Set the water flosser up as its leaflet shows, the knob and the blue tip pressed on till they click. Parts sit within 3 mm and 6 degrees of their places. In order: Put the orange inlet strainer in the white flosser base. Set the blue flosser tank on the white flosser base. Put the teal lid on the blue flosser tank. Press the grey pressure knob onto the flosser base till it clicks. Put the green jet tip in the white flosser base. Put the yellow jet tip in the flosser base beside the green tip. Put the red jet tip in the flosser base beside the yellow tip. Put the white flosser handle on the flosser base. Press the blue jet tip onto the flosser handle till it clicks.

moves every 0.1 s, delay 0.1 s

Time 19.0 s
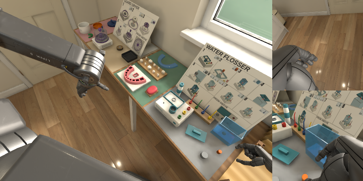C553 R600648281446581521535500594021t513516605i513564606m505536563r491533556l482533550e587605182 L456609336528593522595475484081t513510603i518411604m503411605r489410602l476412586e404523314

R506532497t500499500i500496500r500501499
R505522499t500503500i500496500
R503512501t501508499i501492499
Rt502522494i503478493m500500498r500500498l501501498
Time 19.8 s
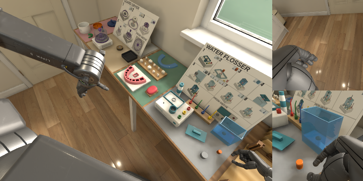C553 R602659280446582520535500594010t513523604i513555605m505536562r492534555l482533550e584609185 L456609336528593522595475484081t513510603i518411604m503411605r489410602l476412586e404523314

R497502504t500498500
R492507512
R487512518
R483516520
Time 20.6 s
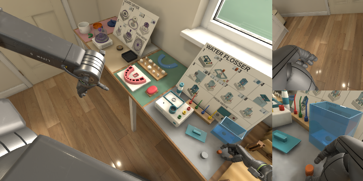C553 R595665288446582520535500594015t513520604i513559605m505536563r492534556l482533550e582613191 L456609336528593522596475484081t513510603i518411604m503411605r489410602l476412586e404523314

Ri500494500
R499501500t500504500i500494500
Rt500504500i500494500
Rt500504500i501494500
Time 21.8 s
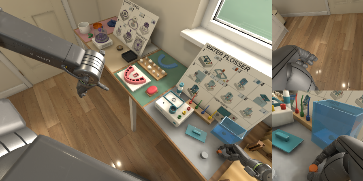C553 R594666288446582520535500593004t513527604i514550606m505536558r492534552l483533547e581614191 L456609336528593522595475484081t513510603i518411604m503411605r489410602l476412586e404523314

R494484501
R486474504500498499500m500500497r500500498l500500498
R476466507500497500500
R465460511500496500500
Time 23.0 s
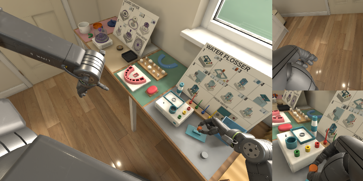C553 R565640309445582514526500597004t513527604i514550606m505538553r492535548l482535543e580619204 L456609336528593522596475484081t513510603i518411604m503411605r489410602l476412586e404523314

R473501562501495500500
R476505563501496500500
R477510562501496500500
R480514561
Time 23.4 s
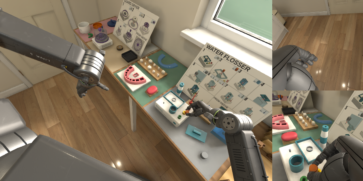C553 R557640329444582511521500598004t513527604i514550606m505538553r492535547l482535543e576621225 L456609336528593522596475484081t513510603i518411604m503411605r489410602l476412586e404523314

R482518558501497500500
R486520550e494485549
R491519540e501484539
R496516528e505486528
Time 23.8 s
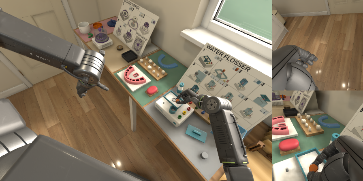C553 R551646347443582509517500599004t513527604i514550606m505538553r492535547l482535543e572619244 L456609336528593522595475484081t513510603i518411604m503411605r489410602l476412586e404523314

R499512518500501499500e504490519
Re503494511
R501503503
hold
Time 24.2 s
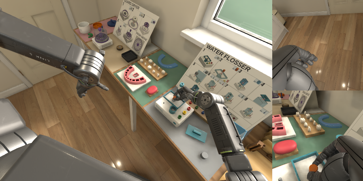C553 R550650354444582509517501599004t513527604i514550606m505538553r492535547l482535543e574614251 L456608336528593522595475484081t513510603i518411604m503411605r489410602l476412586e404523313

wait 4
R501499499
R502499499
hold
hold
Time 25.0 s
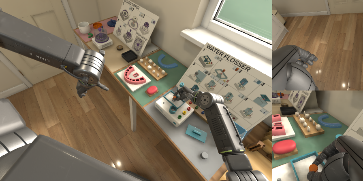C553 R550650354444582510517500598004t513527604i514550606m505538553r492535547l482535543e574614251 L456609336528593522595475484081t513510603i518411604m503411605r489410602l476412586e404523314

Rt503513496r499501500
hold
hold
R500500499
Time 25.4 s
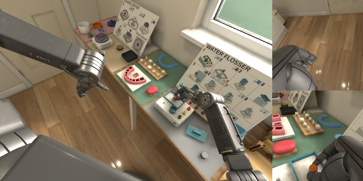C553 R551650354444582510518500598004t514527604i514550606m505538553r491536547l482535543e574614251 L456609336528593522595475484081t513510603i518411604m503411605r489410602l476412586e404523314

R500502499
R500504499
R500506499
R500506499
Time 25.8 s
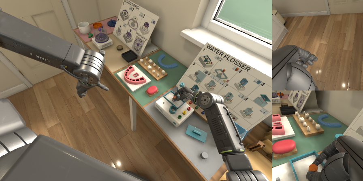C553 R551651354444582510518500598004t515527604i514550606m505538553r491536547l482535543e574614252 L456609336528593522595475484081t513510603i518411604m503411605r489410602l476412586e404523314

R500507499e502498501
R500506499e503498501
R500505498e503498501
hold
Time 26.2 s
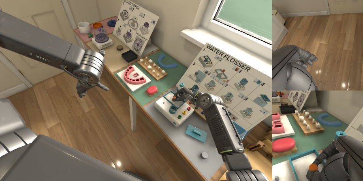C553 R551653354444582510518500598004t515527604i514551606m505538553r491536547l482535543e574614252 L456609336528593522595475484081t513510603i518411604m503411605r489410602l476412586e404523314

Rt500512496
hold
hold
R500500499t501508498i501491497
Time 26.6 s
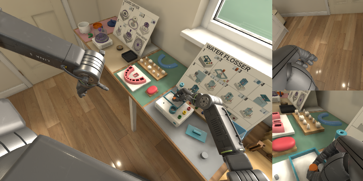C553 R551653354444582510518500598004t514528604i514551606m505538553r491536547l482535543e575614252 L456609336528593522595475484081t513510603i518411604m503411605r489410602l476412586e404523314

R500499499t500502499i500497499
Rt500499500i500501500
Rt500499500i500501500
Rt500498500i500502500
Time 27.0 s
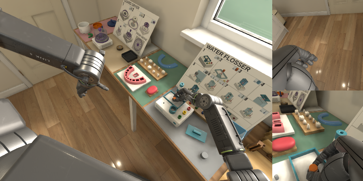C553 R551653354444582510518500598006t514526604i514552606m505538553r491536547l482535543e575614252 L456609336528593522595475484081t513510603i518411604m503411605r489410602l476412586e404523314

R501498498t500498500i500502500
R506493497t500494500i500507500m500500502r500500501l500500501
R512486495t499495500i499506500m500500505r500498503l500499503
R519482490m500498506r501497504l500499502
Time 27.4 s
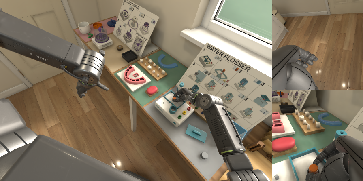C553 R551653354444582510518500598010t514523605i514555606m505538553r491536547l482535543e575614252 L456609336528593522595475484081t513510603i518411604m503411605r489410602l476412586e404523313

R526481483m500499506r500499504l501498504
R535481471501503500500m500500505r500500503l500500503
R543479461501506501500m500501503r500499503
R548479453500510501500m500500502l500500502
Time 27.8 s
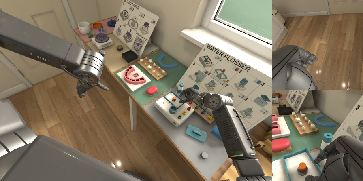C553 R560646348444582511519500598015t513520604i513560606m505536561r491534553l482534547e583614243 L456609336528593522595475484081t513510603i518411604m503411605r489410602l476412586e404523313

R550480450500514501500m500500501r500500502
R551482449500517501500r500501502l501499502
R552484448500518501500r500501501
R552486448500518501500
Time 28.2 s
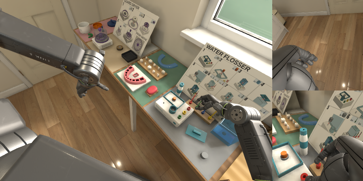C553 R574641335446582519532500595016t513520604i513560606m505536562r492533555l482533549e589614229 L456608336528593522595475484081t513510603i518411604m503411605r489410602l476412586e404523314

R553489449500518501500
R554492450500519500500
R554495450500519500500
R554499451500519500500
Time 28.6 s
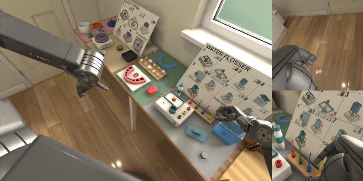C553 R591637319450581530551500586016t513520604i513560606m505536562r492534555l482533550e594611211 L456609336528593522595475484081t513510603i518411604m503411605r489410602l476412586e404523314

R552503452500518501500
R547506457500516500500
R540507464500514500500
R530507473500510500500
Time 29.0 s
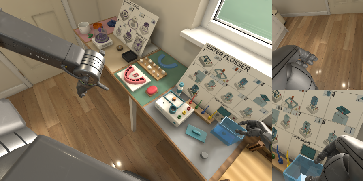C553 R610637302457581540568500573016t513520604i513560606m505536562r492534555l482533550e594606194 L456608336528593522595475484081t513510603i518411604m503411605r489410602l476412586e404523314

R520506481500506500500
R511504489
hold
hold
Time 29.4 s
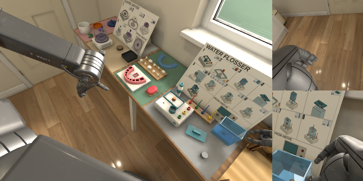C553 R616639297460581543573500568016t513520604i513560606m505536562r492534555l482533550e593605190 L456609336528593522595475484081t513510603i518411604m503411605r489410602l476412586e404523314

hold
R500499499
hold
hold
hold
R499499500
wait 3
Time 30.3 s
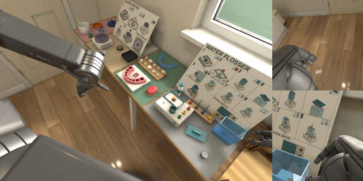C553 R617639297460581543573500568016t513520604i513560606m505536562r492534555l482533550e593605190 L456609336528593522596475484081t513510603i518411604m503411605r489410602l476412586e404523314

hold
Rt499497501i500504501m500500504r500500501
Rt499488502i500513501m499501517r500498510l500499503
Rt499478500i501523499m498519535r498510535l500500522
Rt500475498i503524498m498547538r497539545l497520539
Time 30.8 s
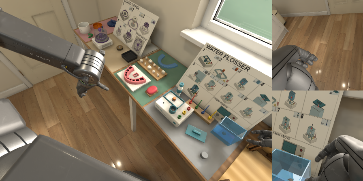C553 R617639297460581543573500568026t512513606i513568607m505536573r492532561l482532552e593605190 L456609336528593522595475484081t513510603i518411604m503411605r489410602l476412586e404523314

Rt500481497i502517497m499546525r497554535l494550533
Ri504508498m500532508r499547513l494551516
Rm500516500r501521500l496536498
Ri502501500r501509498l500513495
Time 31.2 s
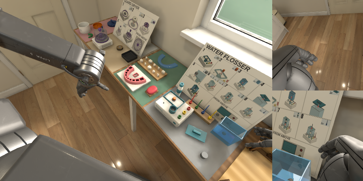C553 R617639297460581543573500568080t512491603i516588604m503583605r489584603l477579590e593605190 L456609336528593522596475484081t513510603i518411604m503411605r489410602l476412586e404523314

Rl500506497
hold
hold
R493501505t500503501i500497501m500497500r500497500l500499501
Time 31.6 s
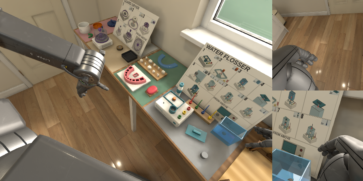C553 R617639297460581543573500568080t512490603i518589604m503589605r490589602l476587586e593605190 L456609336528593522595475484081t513510603i518411604m503411605r489410602l476412586e404523314

R487503511t500506502i500498501m500499500
R479506520t501512503i500496501m500498500
R475509526500501500500t500501500i500498500m500498500
R476511525
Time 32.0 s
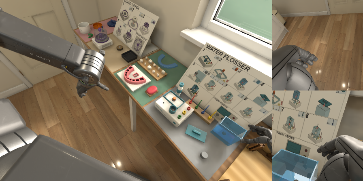C553 R612641301460581543573500568076t513498605i517585606m503587605r490586602l477585587e592607193 L456608336528593522596475484081t513510603i518411604m503411605r489410602l476412586e404523314

R480512521
R486511513
R490509508t500503500i500503499m500497500r500497500
R494506503t500506500i500500499m500495500r500495500l500498501
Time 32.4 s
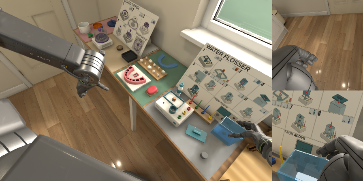C553 R606645308461581543574500567077t512494604i517582606m503585605r490586602l477585587e587613200 L456609336528593522596475484081t513510603i518411604m503411605r489410602l476412586e404523314

R497504501t500506500i500501499m500495500r500495500
Rt500505500i500501499m500495500r500495500l500498501
Rt500506500i500503498m500495500r500495500
Rt500506500m500495500r500495500l500499501
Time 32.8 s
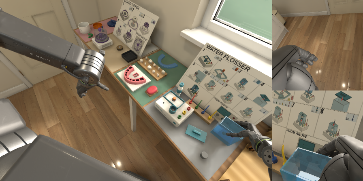C553 R605646308461581543574500567066t512501604i517579607m503579605r490580602l477583588e587614200 L456609336528593522595475484081t513510603i518411604m503411605r489410602l476412586e404523314

Rt500506500i501508498m500495500r500495500
Rt500506500m500495500r500495500l500498501
Rt500505500m500495500r500495500l500496502
Rt500499500m500495500r500495500l500499500
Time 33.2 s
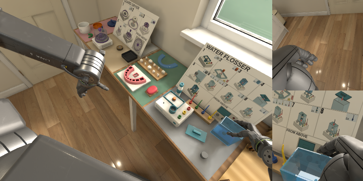C553 R605646308461581543574500567060t512506604i518586605m503573605r490574602l477581589e587614200 L456609336528593522595475484081t513510603i518411604m503411605r489410602l476412586e404523314

Rt500501500m500499500r500502500
Rt501516499i499493502m500497500l500499500
Rt502531495i499485503m500495499l500498501
Rt502539490i499480503m500491498l500498501
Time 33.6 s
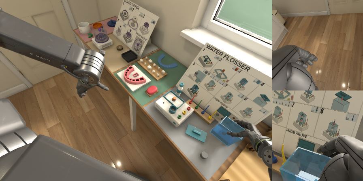C553 R605646308461581543574500567057t514508605i518584606m503572605r490574602l477578590e587614200 L456609336528593522595475484081t513510603i518411604m503411605r489410602l476412586e404523314

Rt500534491m501488498
Rt499534489i500487500m501483497r500497500
Rl501498501
R499495499t498533489
R497488499r500495500l502498501
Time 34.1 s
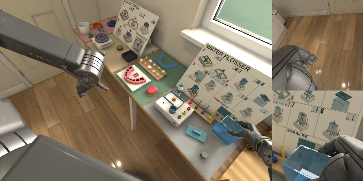C553 R605646308461581543574500567050t516512605i517576607m503574605r490574602l476578591e587614200 L456609336528593522595475484081t513510603i518411604m503411605r489410602l476412586e404523314

R490478501
R479468505
R466462511t497534489
R455460517500501500500
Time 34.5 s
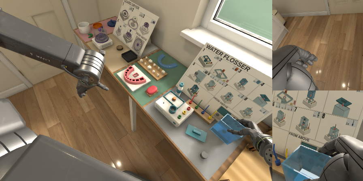C553 R603641309461581543574500567050t515512605i517575607m503574605r490573602l477578591e586614200 L456608336528593522596475484081t513510603i518411604m503411605r489410602l476412586e404523314

R449463524
R446469532500502500500t496534489i500490501
R445476539
R446482544
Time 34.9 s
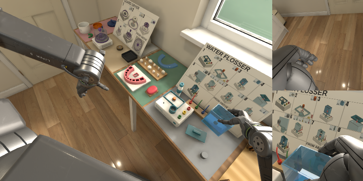C553 R586628318462581544575500566050t515512605i517576607m503574605r490573602l477578591e580620214 L456609336528593522596475484081t513510603i518411604m503411605r489410602l476412586e404523314

R447486547501501501500
R448490548
R448492549501501500500e481497555
R448495550501501500500t496535489e495489554
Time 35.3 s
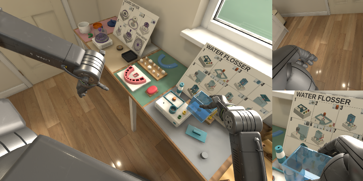C553 R569624333462581544576500565050t514511604i517575607m503573605r489573602l477578591e570622232 L456609336528593522596475484081t513510603i518411604m503411605r489410602l476412586e404523314

R452499547e505483550
R459503540501501500500e508482544
R469504529e508484534
R479505519e506488524
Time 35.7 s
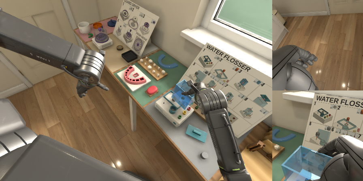C553 R555624347463581545577500564050t513511605i517575607m503573605r489573602l477578591e572619244 L456609336528593522595475484081t513510603i518411604m503411605r489410602l476412586e405523314

R488504510e504492514
R495503504e502495507
Rt496535489i501490500r501496500l502499500e501497504
hold
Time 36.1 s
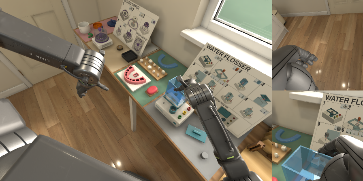C553 R549626353463581546577500564050t513511605i517575607m503573605r489573602l477578591e573615250 L456609336528593522595475484081t513510603i518411604m503411605r489410602l476412586e404523313

hold
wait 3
R502500498
hold
hold
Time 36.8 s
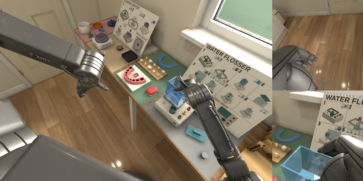C553 R549626353463581546577500564050t513511605i518575607m503573605r490573602l477579590e573615250 L456609336528593522595475484081t513510603i518411604m503411605r489410602l476412586e404523314

hold
hold
R501499499500498500500
R502500499500494500500
R503501499500493500500
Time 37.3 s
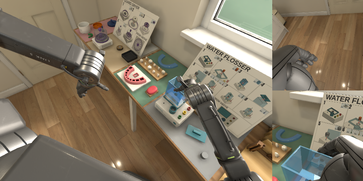C553 R549626353462581545576500565050t513511605i518575607m503573605r490573602l477579590e574615250 L456609336528593522595475484081t513510603i518411604m503411605r489410602l476412586e404523314

R503502498
R502503498500497500500
R501504498t496535489i500491501m501484498l501499500
R501505499
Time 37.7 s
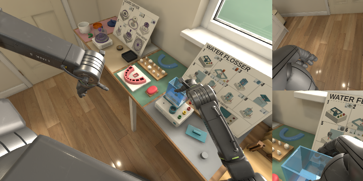C553 R550628353460581543572500569050t512511605i518575607m503573605r490573602l477579590e576615249 L456609336528593522595475484081t513510603i518411604m503411605r489410602l476412586e404523314

R500506499
R501507499
R500507499
R501506499
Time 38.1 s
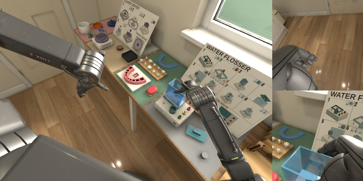C553 R550630353459581542572500569050t512511604i518575608m503573605r490573602l477579590e575615248 L456609336528593522595475484081t513510603i518411604m503411605r489410602l476412586e404523314

R500506498
R501506498
R501508498
R501499499t497535489r500496500l499499500
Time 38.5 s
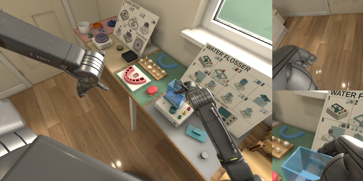C553 R550631353460581543572499569050t513511605i518575608m504573605r490573602l478579590e575616248 L456609336528593522595475484081t513510603i518411604m503411605r489410602l476412586e405523314

hold
hold
hold
R500499498
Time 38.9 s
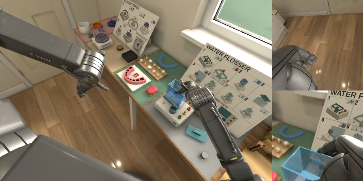C553 R550631353460581542572500569050t513511605i518575608m503573605r490573602l477579590e575616248 L456609336528593522595475484081t513510603i518411604m503411605r489410602l476412586e404523314

hold
hold
R500497499
R500493499
R500492499
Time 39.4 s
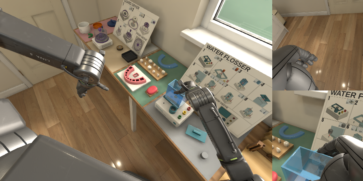C553 R550631353460581542572500569050t512511605i518575608m503573606r490573602l477579590e575616248 L456609336528593522595475484081t513510603i518411604m503411605r489410602l476412586e404523314

hold
hold
hold
hold
hold
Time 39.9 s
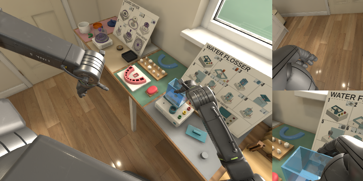C553 R550629353459581542572500569050t512511604i518575608m503573606r490573602l476579590e575615248 L456609336528593522595475484081t513510603i518411604m503411605r489410602l476412586e404523314

R500500499500501500500
R499501500
R499503500
R499505500
R500506499
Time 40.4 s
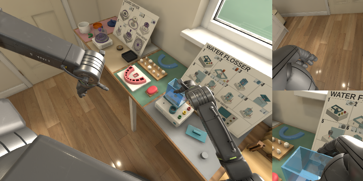C553 R550630353460581543573500569050t512511604i518575608m503573606r490573602l476579590e574616249 L456609336528593522595475484081t513510603i518411604m503411605r489410602l476412586e404523314

R501507498t499535489l501500500
R501507498
R501507498
R501507499l500501500
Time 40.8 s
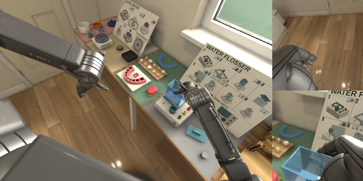C553 R550632353460581543573500569050t512511604i518575607m503573606r490573602l477580590e574616248 L456609336528593522595475484081t513510603i518411604m503411605r489410602l476412586e404523314

hold
hold
hold
hold
R500501499t499522496i500495500m501490499r500498500
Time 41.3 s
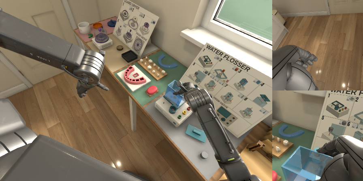C553 R550633353460581543573500568051t512511604i518575607m504573606r490573602l476581589e574616248 L456609336528593522595475484081t513510603i518411604m503411605r489410602l476412586e405523314

R500500499t500504500i500499500m500498500r500499500
Rt500499500i500501500m500501500r500501500l500501500
Rt500499500i500502500m500501500r500502500l500502499
Rt499499500i500502500m500502500r500503500
R500498498t499498500i500502500m500503500r500503500l500503499
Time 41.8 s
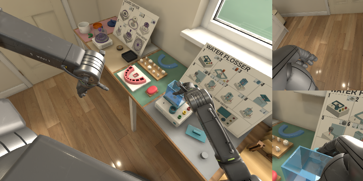C553 R550633353460581543573500569056t512508605i518578607m504575606r490575602l476582589e574616248 L456609336528593522595475484081t513510603i518411604m503411605r489410602l476412586e404523314

R504492494t500492499i500505499m500508500r500507500l500505497
R509485490t500485500i500509498m500510500r500509500l500505497
R513481486500499500500t501488500i500508498m500506500r500507500
R517480483501497501500i500507498r500502500l500503498
